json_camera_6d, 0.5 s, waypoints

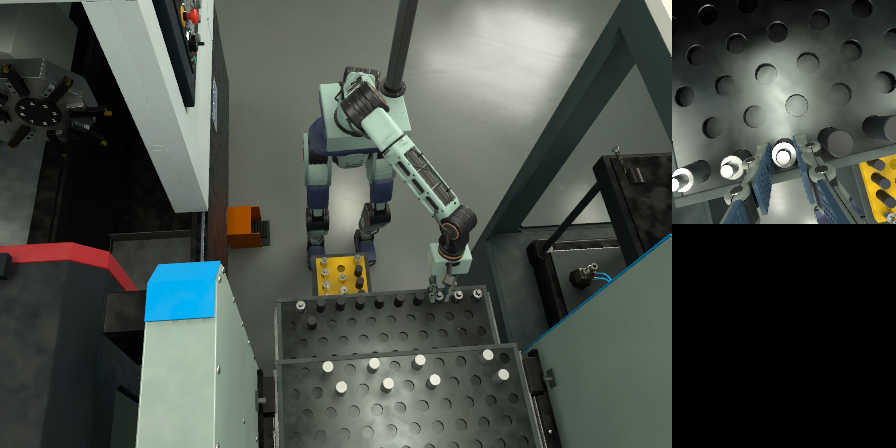R 278 189 1507, -2 68 74, -100 6 -8, 24. Base. Camera 1723, 4 -47 -88
{"arm": {"position": [0.278, 0.189, 1.507], "rotation": [0.094, 0.734, -0.673, -0.995, 0.056, -0.078], "gripper": 0.024}, "base": [0.000, 0.000, 0.000]}

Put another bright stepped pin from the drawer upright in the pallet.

{"arm": {"position": [0.279, 0.166, 1.469], "rotation": [0.094, 0.732, -0.674, -0.995, 0.056, -0.078], "gripper": 0.014}, "base": [0.000, 0.000, 0.000]}
